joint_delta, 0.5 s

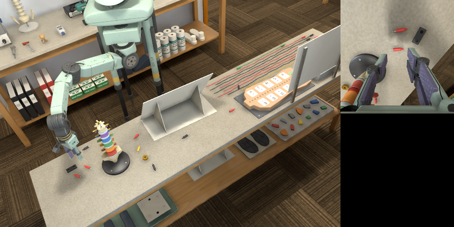R joints 53 107 -99 63 -71 90 41, 824 -233 899, 0 1 -100, -53 -84 -1, 40. Torso joints 617. Base. Camera 1717 347 2039, -70 -7 -71, 2 99 -11

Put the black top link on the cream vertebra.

R544452453482480440657497 B500500500
